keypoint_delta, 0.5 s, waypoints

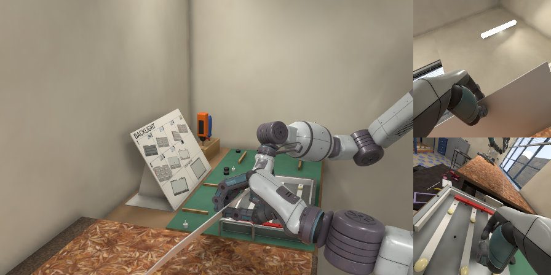R 177 574 1146, 0 100 0, -54 0 -84, 0, tips 24 43 133, 27 71 136, 9 55 79. L 37 348 697, -73 50 47, 42 87 -27, 0, tips 22 -46 152, 30 -62 153, 5 -63 153. Base. Camera 599, 0 28 96, 100 1 0

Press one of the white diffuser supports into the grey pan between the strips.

R501509500502501503497501495t501506498i501494497m500500500 L500500500500499500500499500t504477491i499521489m501509495 B500500500
